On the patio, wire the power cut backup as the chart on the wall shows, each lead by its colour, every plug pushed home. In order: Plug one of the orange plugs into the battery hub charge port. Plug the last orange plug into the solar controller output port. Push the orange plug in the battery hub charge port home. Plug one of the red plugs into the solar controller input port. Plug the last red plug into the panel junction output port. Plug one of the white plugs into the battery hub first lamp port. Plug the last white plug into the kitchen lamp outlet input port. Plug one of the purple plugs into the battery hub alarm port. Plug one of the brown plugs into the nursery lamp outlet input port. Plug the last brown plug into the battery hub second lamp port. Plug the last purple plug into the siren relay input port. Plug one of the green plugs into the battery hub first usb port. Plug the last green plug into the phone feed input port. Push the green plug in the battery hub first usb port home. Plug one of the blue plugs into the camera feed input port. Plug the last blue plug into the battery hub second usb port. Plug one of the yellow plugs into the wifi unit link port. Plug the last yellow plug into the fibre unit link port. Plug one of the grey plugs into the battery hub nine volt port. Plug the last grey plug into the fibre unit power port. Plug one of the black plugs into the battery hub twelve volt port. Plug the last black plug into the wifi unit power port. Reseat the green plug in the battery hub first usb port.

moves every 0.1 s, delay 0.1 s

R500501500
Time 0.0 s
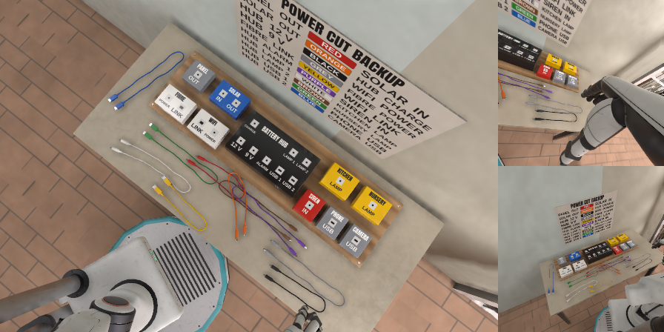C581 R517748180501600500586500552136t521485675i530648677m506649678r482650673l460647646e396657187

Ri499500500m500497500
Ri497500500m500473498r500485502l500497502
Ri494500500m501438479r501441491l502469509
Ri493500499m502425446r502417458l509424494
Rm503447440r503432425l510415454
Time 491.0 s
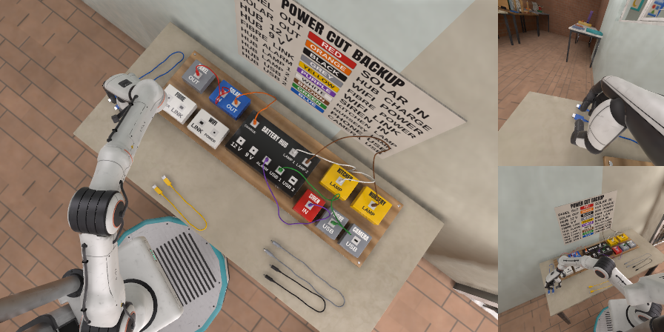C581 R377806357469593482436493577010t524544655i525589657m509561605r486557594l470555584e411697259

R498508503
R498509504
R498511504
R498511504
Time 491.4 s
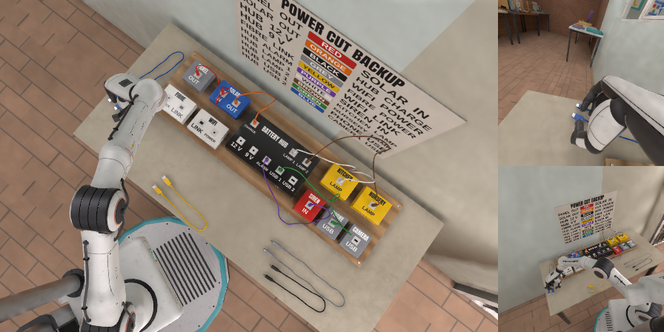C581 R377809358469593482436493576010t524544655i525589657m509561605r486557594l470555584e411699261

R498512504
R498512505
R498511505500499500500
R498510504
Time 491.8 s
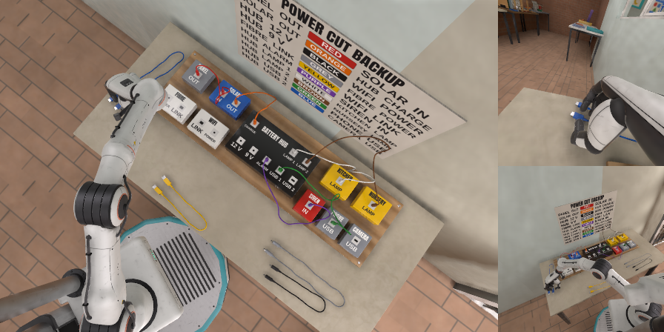C581 R376814361469593482436493576010t524544655i525589657m509561605r486557594l470555584e410704263

R498508503
R498506502
R499504501
hold
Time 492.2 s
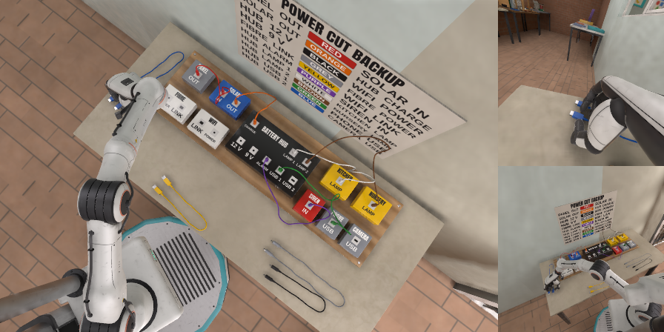C581 R375817363469593481435494576010t524544655i525589657m509561605r486557594l470555584e410708265

Ri499500500
hold
hold
hold
hold
R500502499
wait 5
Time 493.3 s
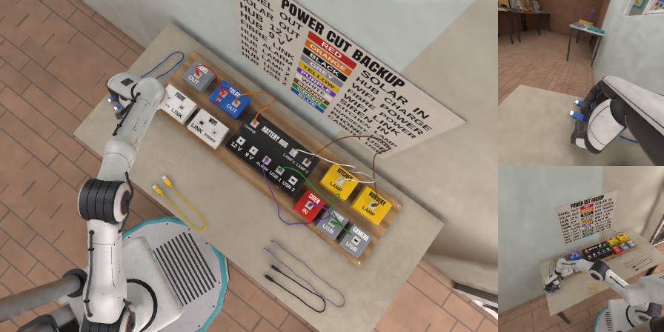C581 R375818363469593482435493576010t524544655i525589656m509561605r486557594l470555584e410708266

R500502499500500500500
hold
Ri500501500
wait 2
R500501499t500505500i500496501
hold
Ri500495500
Rt500503500i501495500
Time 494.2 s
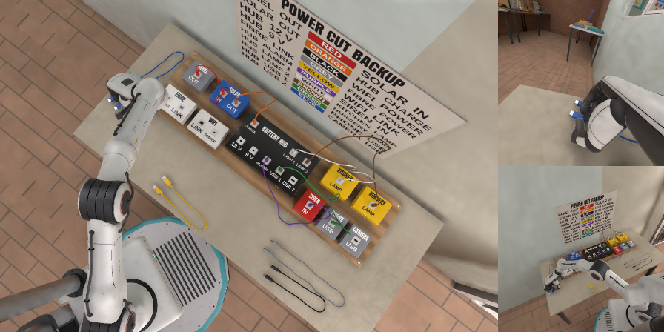C581 R375818363469593482435493576005t524548655i525586657m509561605r486557594l470555584e410708266

Ri501495500
Rt500503500i501495500
Rt500500499i500499499
R500501498t500502498i500497498m500500498r500501497l501501498
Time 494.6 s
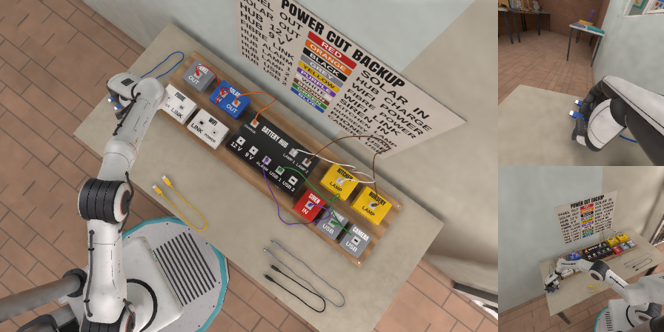C581 R375818363469593482435493576001t524550655i526582657m509561605r486557594l470555584e410708266

Rm500500496r500500496l501501496
R500501499t500504499i500496499m500500495r500500496
Rt501504499m500500496r500500496l500501497
Rm500500496r500501497l500501497
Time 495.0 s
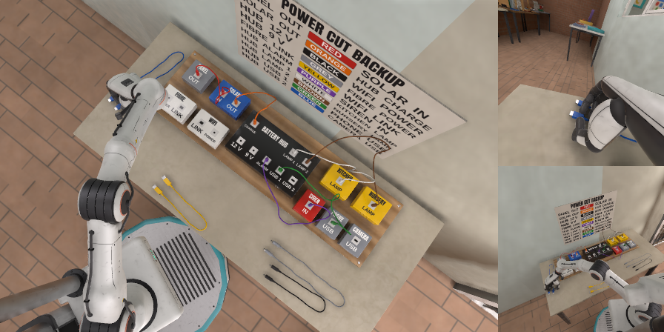C581 R374818363469593482435493576001t524550654i526581657m509562601r486557590l470556581e410708266

R500502499t501505498i501495498m500501496r500501497
Rm500501496r500501497l500500497
Rt501507497i501494497m500501497r500501497l500501497
Rm500500497r500501497
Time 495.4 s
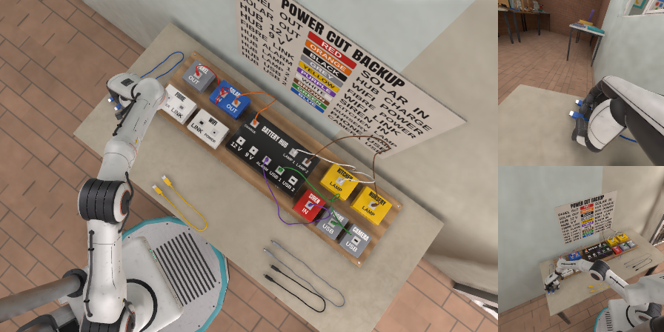C581 R374818363469593482435493576001t524549654i526581657m509563596r486558586l470557578e410708266

R499501499t501508497i501493497m500501497r499501497l500501498
hold
Rm500501497r500501497l500501498
R500502499
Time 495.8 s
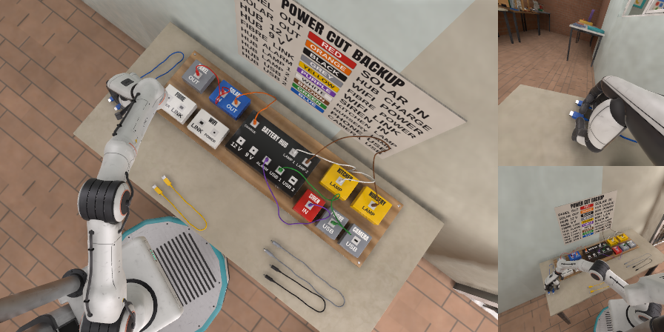C581 R374818363469593482435493576002t524550655i526581657m509564592r486559582l469559575e410708266

Rm500500498r500502498l501501498
hold
R500501499
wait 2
R500499499t502511496i502490495
R500497499
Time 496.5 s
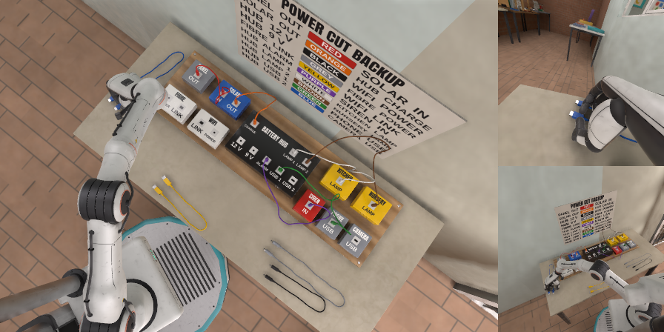C581 R374818363469593482435493576002t524550655i526581657m509564590r486561580l469560572e410708266

R500494499t502510496i502491496m500500499r500501499
R500492499t501506497i501494497
R500490499t501505497i501495497
R500489499
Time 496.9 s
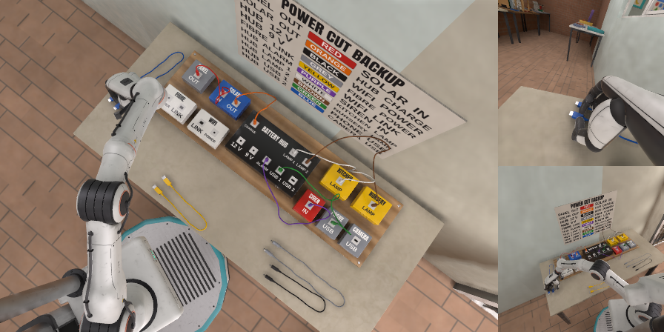C581 R374816362469593482435493576001t525550655i526581657m509564589r486561580l469560572e410707265

R500487500
R500486500i500496498
R500486499
R500486499
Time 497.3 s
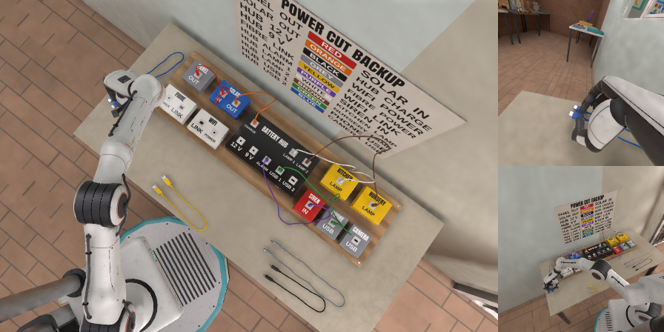C581 R374811363469593482435493576002t525549655i526581657m509564589r486562579l469560572e410704263

R500488499
R500492499
R500495499
hold
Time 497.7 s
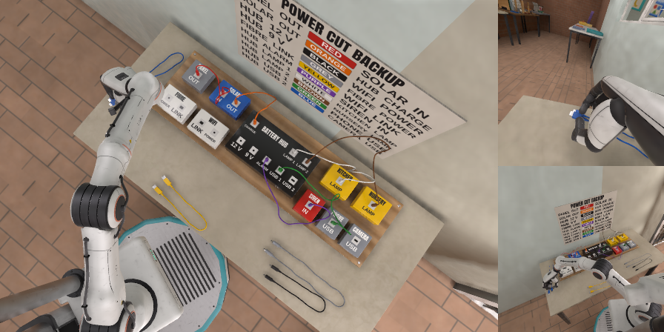C581 R374805363469593482435493576002t525550655i526581657m509564589r486562579l469560572e410701262

hold
hold
R501498495
R501494488500499500500
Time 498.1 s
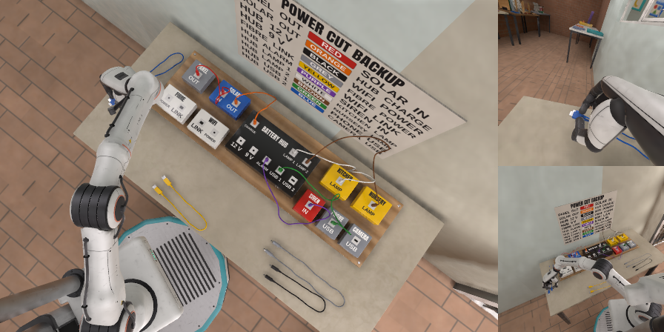C581 R374805362469593482435493576002t525550655i526581657m509564589r486562579l469560572e409701262

R503488479500498500500
R505484471499497501500t500506498i501495498
R507482466499497501500
R508483464499497501500t500507497i501494497
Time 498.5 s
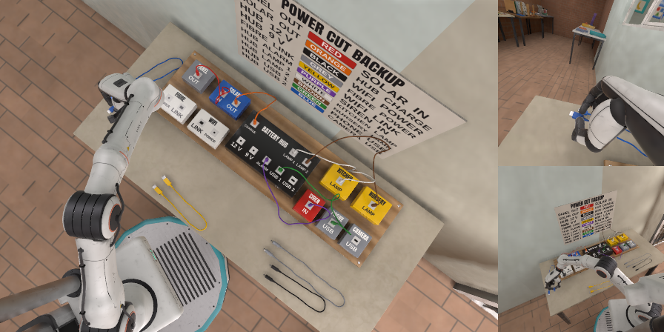C581 R376799352469593481433493574001t524550655i526581657m509564589r486562579l469560572e410693257

R514484464t501508496i501493496
R522485465500499501500t501509496i501492496
R531488469t502510495i502491495
R537491471500500501500t502511495i502490495
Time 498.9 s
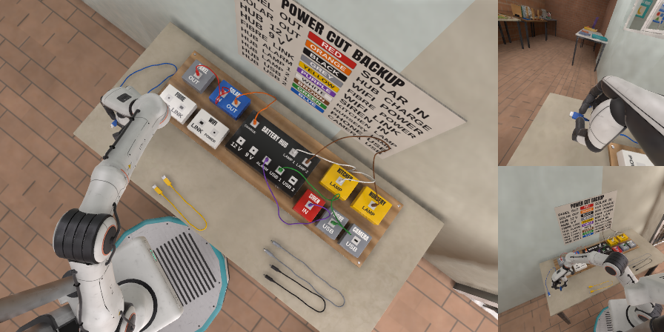C581 R383792338468593482432491573001t524550655i526581657m509564589r486562579l469560572e412682246

R540492472501501501500
R541493473501502501500
R541494472501503501500
R541495472502503501500
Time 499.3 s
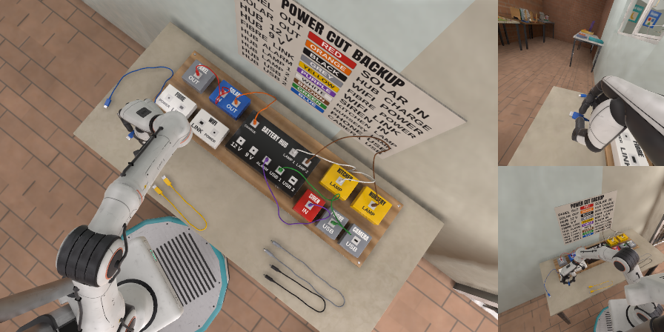C581 R400789326466593485434488575001t524550655i526581657m509564589r486562579l469560572e418675237

R538495474503503501500
R536495475502503501500
R538495474502503500500
R542495473503504500500
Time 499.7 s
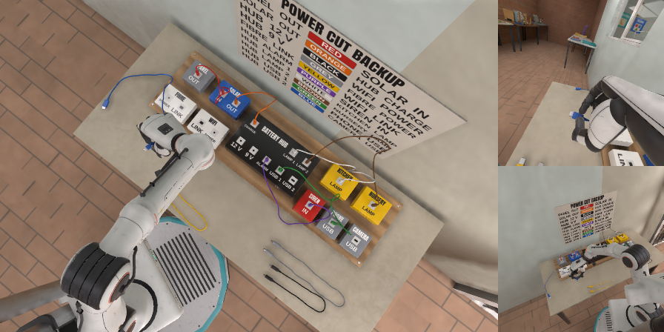C581 R416786315464593492439483577001t524550655i526581657m509564589r486562579l469560572e424671228

R542497472504505500500
R541499473504505500500
R540501473504504499500
R541500473505505499500
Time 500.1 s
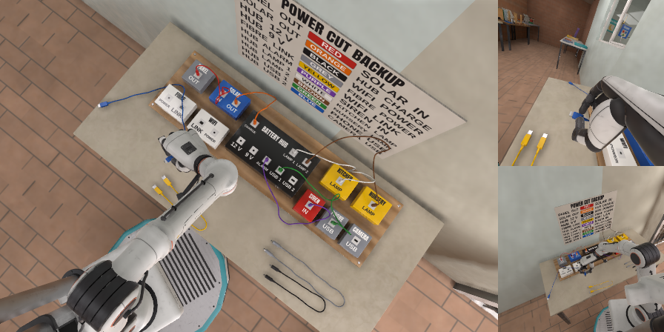C581 R434784304463593502445477580001t524550655i526581657m509564589r486562579l469560572e429668220

R541498473505505499500
R539497473505505498500
R537499473505506497500
R536500474505505497500
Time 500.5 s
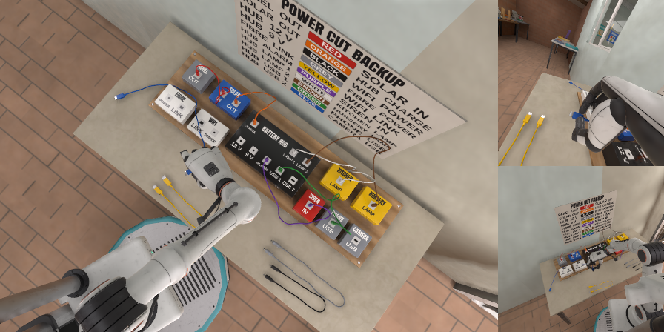C581 R452783293465593513452470582001t524550655i526581657m509564589r486562579l469560572e433667212

R537500474504505497500
R540499472505506497500
R540498471506506496500
R539498471505506496500
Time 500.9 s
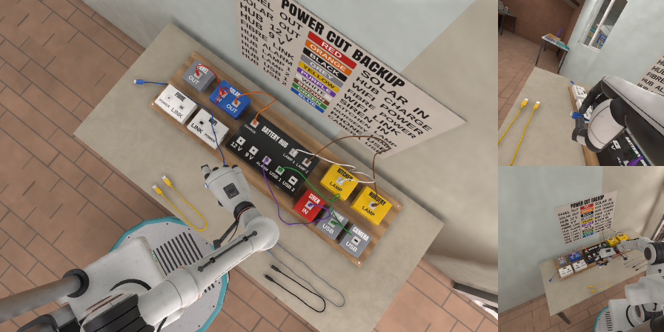C581 R468782282471592525458465583001t524550655i526581657m509564589r486562579l469560572e437667206

R538498471504506495500
R537499470505506495500
R537500467505506495500
R537500466504506494500
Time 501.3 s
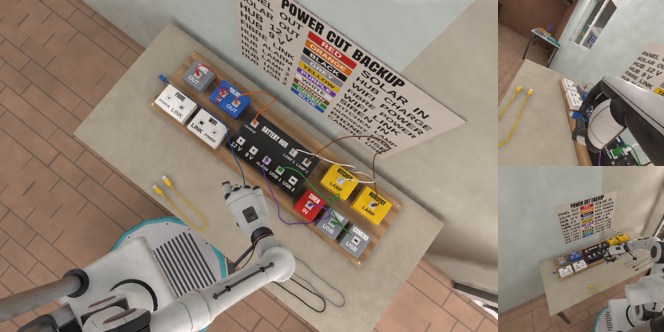C581 R485780270480591535463460584001t524550655i526581657m509564589r486562579l469560572e441667199

R535499468504506494500
R533499470504505494500
R534499470504505493500t502509495i502491495
R534499470504505492500t500504499i500496499
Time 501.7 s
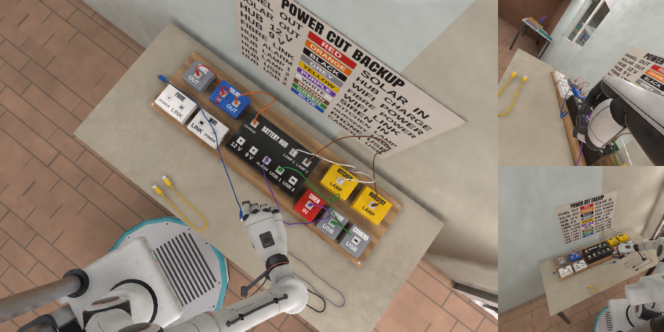C581 R500779257491590543466457584000t525557652i527574654m509564589r486562579l469560572e445668193

R535499470504504491500t500504499i501496499
R491502508499499502500t499500503i500499503m500498517r500496514l501496513
R475502521t499502502
hold
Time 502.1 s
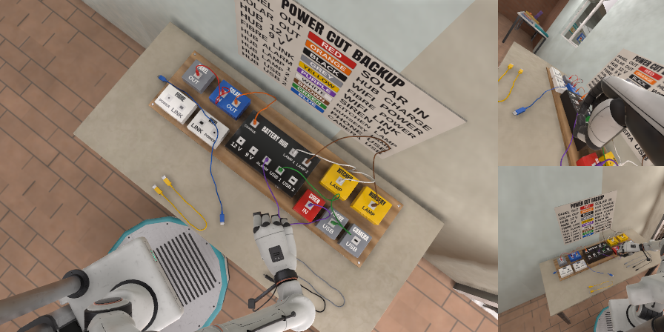C581 R504779254493589546467455583000t525556654i527575656m509561598r486558588l470556579e448670189

Rt500502499i500497499l500500502
Rt501506497i501493497m500500497r500500497l500500497
Rt502509495i502490494m500499495r500500496l501500496
R499502500500499500500t502510495m500500497
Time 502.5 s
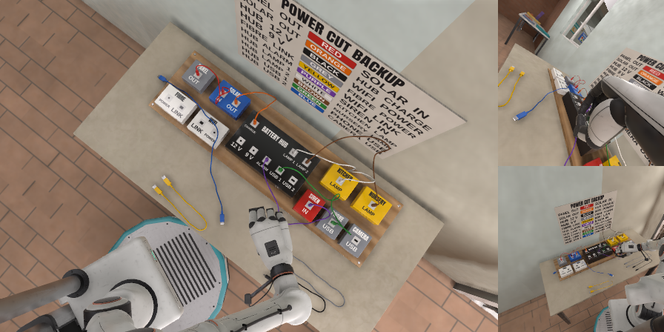C581 R504779254494589545467456583000t524557655i527573657m509562603r486558591l470556583e446669190

R498503501499497500500t501502497i500499497m499500500r499500500l501500500
R496504501498495499500t500492501i499510499m499501503r500500503l500500502
R493506502496492499500t500486501i498515500m500500503r500500503l500500503
R491507503495490498500i498514501m500500503r500500503
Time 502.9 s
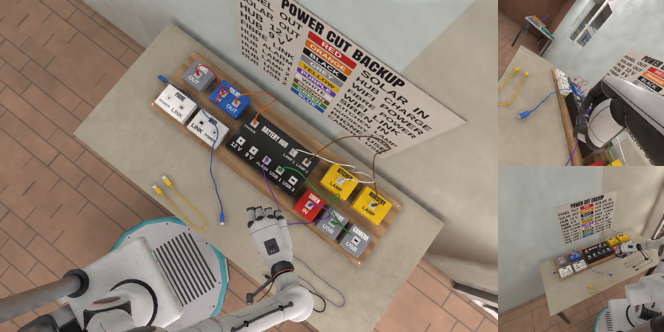C581 R503780254492590543462458582000t525554654i527579655m509562603r486557591l470556583e447669191

R490509504494487497500m500500502
R488510503493484497500l500500501
R488510503492483498500
R487510504492484498500
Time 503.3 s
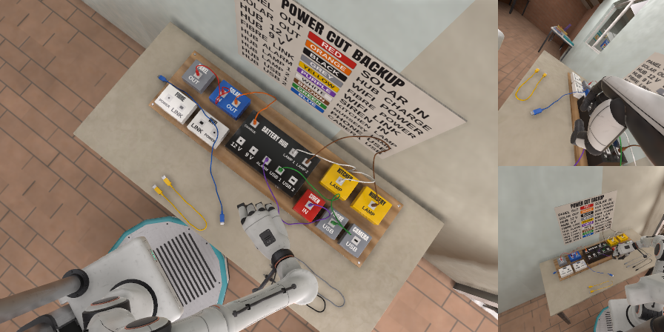C581 R498784255488594531444467576011t525543655i525590656m509562606r486557594l470556585e448671195

R488509504493485497500
R488508504493485497500
R489508503492485498500
R488510503492484498500
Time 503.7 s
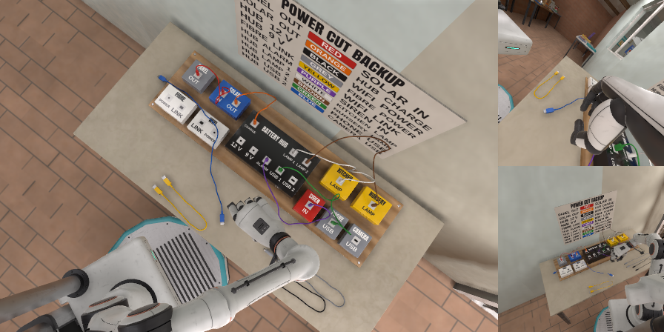C581 R493787256486597518426478564011t525543655i525590656m509562606r486557594l470556585e449672201

R488511503492484498500
R487513503492484498500
R488515502491484499500
R487517501491484499500
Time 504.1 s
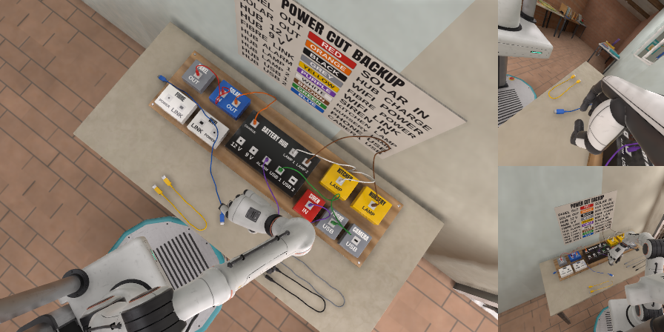C581 R488792257486599502412487546011t525544655i525590656m509562606r486557594l470556585e450675208

R488516501492485499500
R488515501492485499500
R488516501492485499500
R487517501491485499500
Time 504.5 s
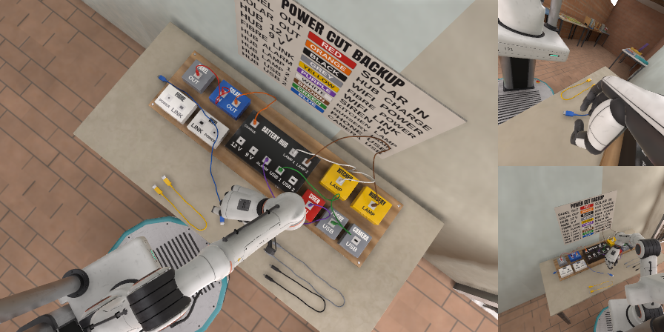C581 R483798256489598486403493525011t525543655i525590656m509562606r486557594l470556585e452679216

R488517502491485499500
R489516502492485499500
R490514501493487499500
R491512500494489499500
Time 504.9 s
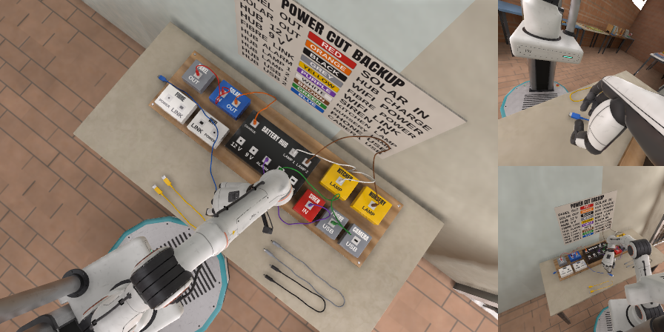C581 R478805256495596472400496503011t525544655i525590656m509562606r486557594l470556585e451684225

R494508500496492500500
R496505500497495500500
R498503500
hold
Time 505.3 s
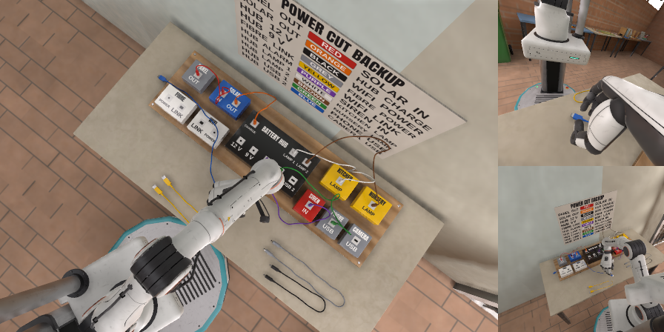C581 R476808256499594466400496493011t525544655i525590656m509562606r486557594l470556585e450687230

hold
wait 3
R499502499
hold
hold
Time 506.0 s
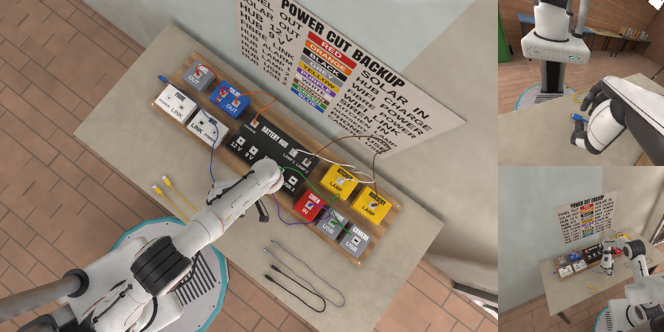C581 R476808256499594466400496493011t525544655i525590656m509562606r486557594l470556585e450687231

R499502500
R498504500
R497506500
R496509499
R495511499
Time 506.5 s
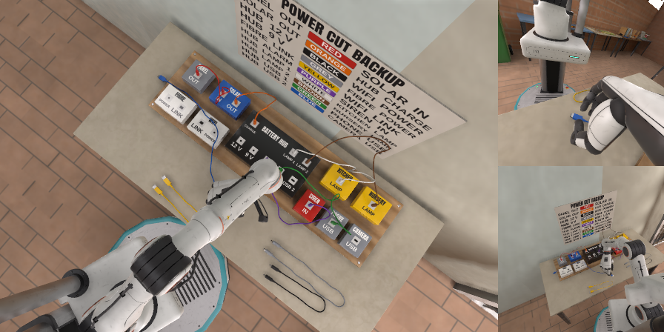C581 R475809256499594466400496493011t525544655i525590656m509562606r486557594l470556585e450687231

R495511499501501499500
R495511499
R495511498
R495511498500501500500
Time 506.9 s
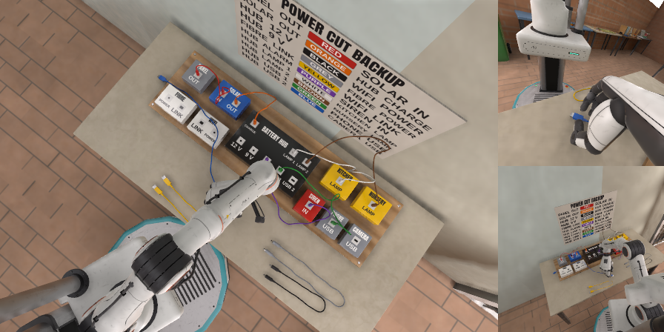C581 R473814256499594466400497494011t525544655i525590656m509562606r486557594l470556585e450688232

R497509498
R497507499
R497505500
hold
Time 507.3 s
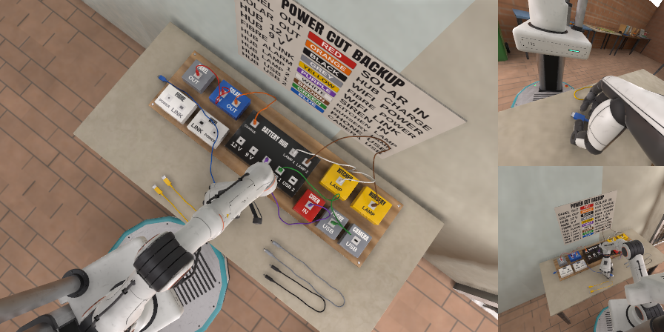C581 R471817256499594466400497495011t525544655i525590656m509562606r486557594l470556585e451689233

hold
R500501499
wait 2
R500502499
hold
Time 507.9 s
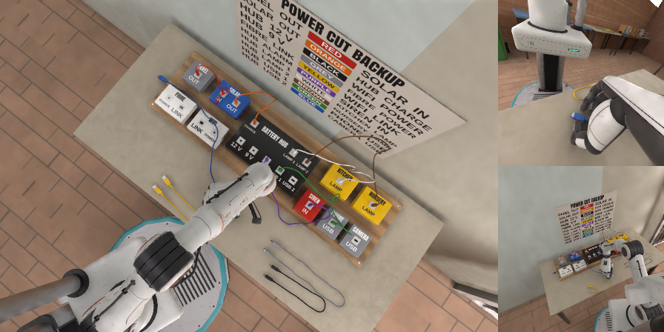C581 R471818256499594466400497495011t525544655i525590656m509562606r486557594l470556585e451689233

hold
R500502500
R500503500
hold
R499502499
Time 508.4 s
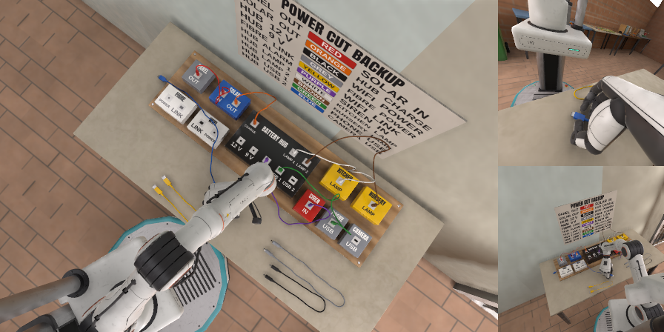C581 R471818256499594466400497495011t525544655i525590656m509562606r486557594l470556585e451689233

R499502499
R500503500
R500503500
hold
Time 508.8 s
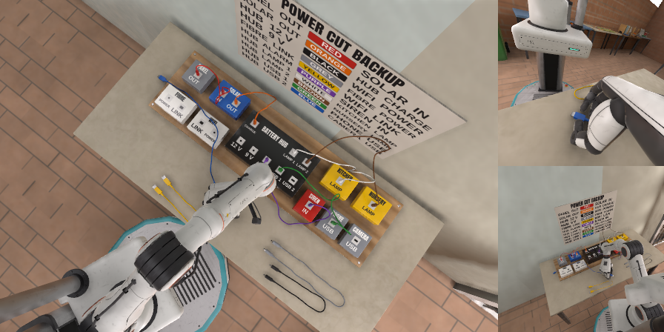C581 R471819256499594466400497495011t525544655i525590656m509562606r486557594l470556585e451690233

hold
Rt499506500i500496500
hold
Ri500496500
Ri500495500
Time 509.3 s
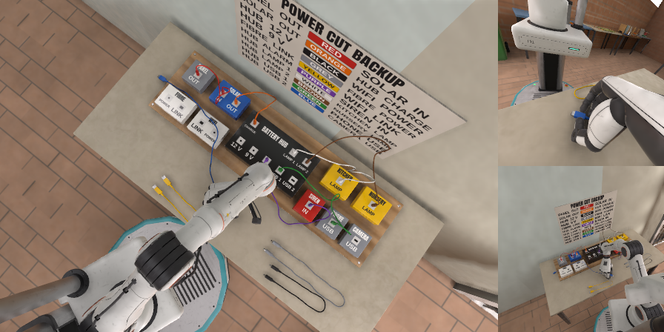C581 R471819256499594466400497495004t525549654i525587656m509562605r486557594l470556585e451690233

Rt500501500
Rt500502500i500499500
Rt500500499i500498499m500500499r500500499l500500499
Rt500504498i501495497m500500496r500500496l500500496
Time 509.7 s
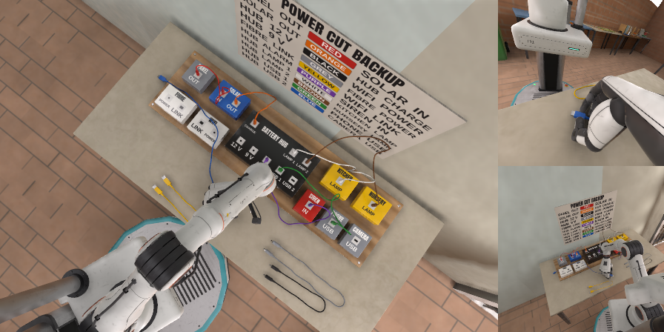C581 R471819256499594466400497495002t525550655i525585657m509561605r486557594l470556585e451690233

Rt501506497i502492496m500500495l501500496
R500502499t500504498i501496498m500500495r500500496l501501496
Rt500503499i500497499m500500495r500500496l501501496
R500502500m500500496r500501496
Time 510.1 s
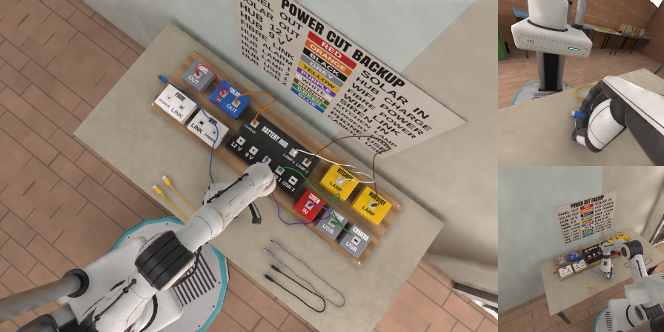C581 R471819256499594466400497495001t525550653i526583656m509562599r486557589l470556580e451690233

Rm500500496r500501496l500501497
Rt500503499m500500496r500501496l500501497
Rt500504499i501495498m500500496r500501496l500501497
R500503499t500505498i501494498m500501496r500501496l500501497
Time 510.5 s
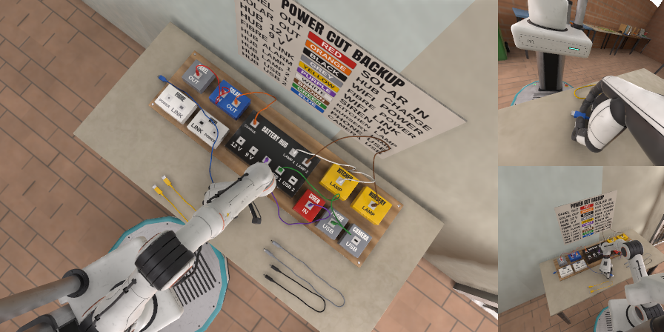C581 R471819256499594466400497495001t525550654i526583656m509562594r486558583l470558576e451690233

Rt500506498m500501497
R499502499t500507498i501493497m500502498r499502498l500501498
Rm500501498
Rt501508497i502492496m500501499r499502499
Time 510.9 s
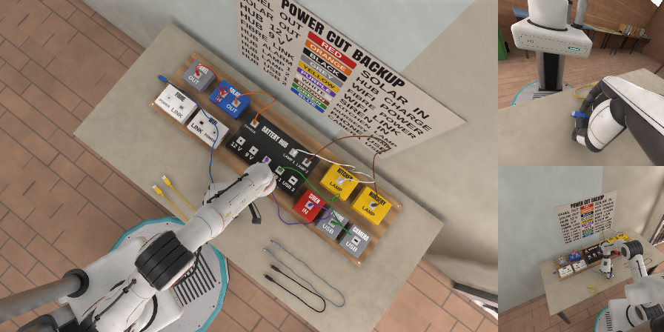C581 R471819256499594466400497495001t525550654i526582656m509563590r486560580l469559573e451690233

hold
hold
hold
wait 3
R500500499t501509497i501491496
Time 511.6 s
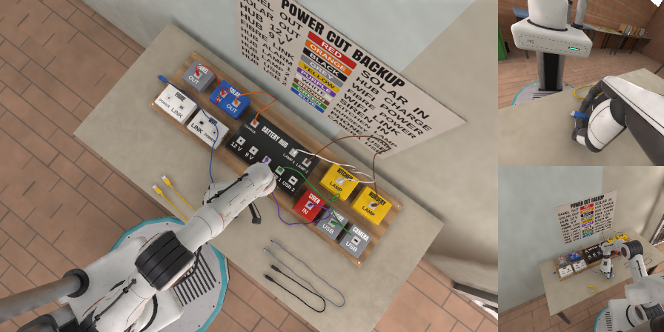C581 R471819256499594466400497495001t525551653i526582656m509564589r485561580l469559572e451690233

R500498499
R500495499t501508498i501492497
R500493499t501504499i501495498m500500499r500501499
R500491499t500503499i500496498
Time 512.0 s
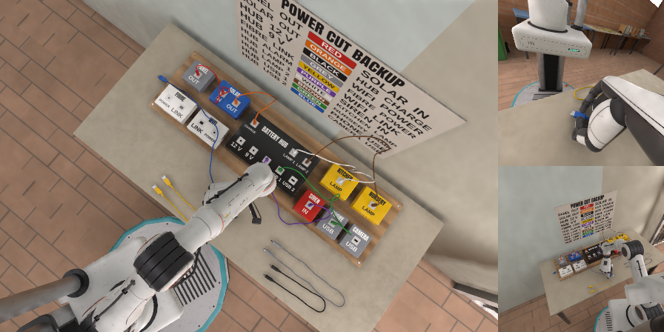C581 R471817256499594466400497495001t525551654i526582656m509564589r485561580l469559572e451689233

R500490500
R500488500t500504498
R499488499
R499488499
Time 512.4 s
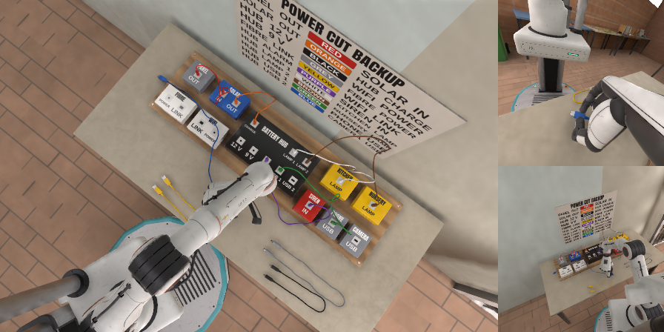C581 R471812256499594466400497495002t525550654i526583656m509564588r486561579l469559572e449686231

R500488500
R500490500
R500492499
hold
